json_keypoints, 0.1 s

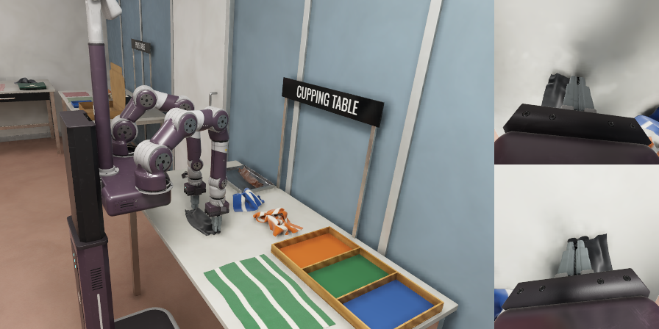R 362 -100 25, 0 0 -100, -100 0 0, 6. L 361 126 25, -1 0 -100, 100 0 -1, 3. Base. Camera -319 -1371 885, 51 78 -36, 85 -52 6
{"right": {"points": [362.7, -100.1, 145.3, 375.4, -100.1, 25.3, 349.1, -100.0, 25.4]}, "left": {"points": [361.4, 126.7, 145.1, 372.4, 126.2, 25.0, 349.1, 126.3, 25.1]}, "base": [0.0, 0.0, 0.000]}

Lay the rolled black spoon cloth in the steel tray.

{"right": {"points": [361.9, -100.6, 145.7, 374.9, -100.3, 25.6, 348.0, -100.3, 25.7]}, "left": {"points": [360.6, 126.5, 145.5, 370.0, 126.0, 25.5, 350.0, 126.1, 25.6]}, "base": [1.7, 4.3, 0.000]}
